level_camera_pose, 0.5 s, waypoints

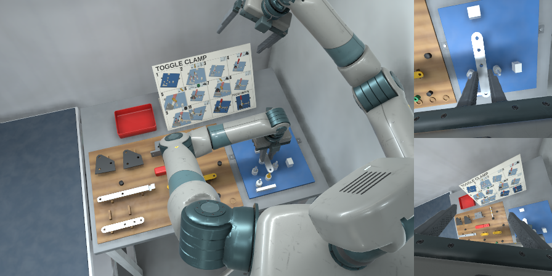R 93 736 777, -39 87 29, 88 45 -14, 128. L 219 1196 614, 0 100 0, 97 0 24, 24. Camera 1292, -1 86 51, 100 1 0
R523684444461587529588545486128 L555799403500600500597500524024

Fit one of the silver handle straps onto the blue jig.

L555801404501600500597499525000
